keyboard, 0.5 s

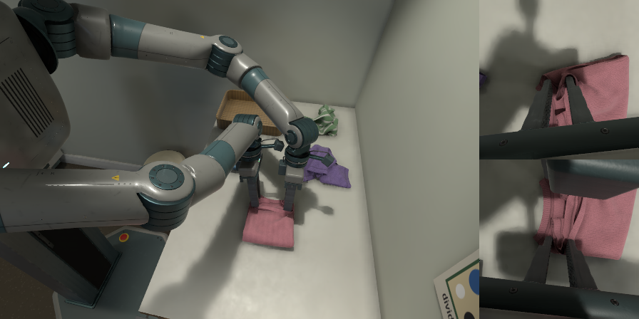R 46 742 500, 12 96 -26, -21 -23 -95, 25. L 147 741 481, -4 98 -21, -19 -22 -96, 24. Base. Camera 772, -1 74 67, 100 1 0

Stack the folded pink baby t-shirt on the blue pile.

R> d1 r15 w8 i3 l1 z7 L> d3 r15 w8 i3 z7
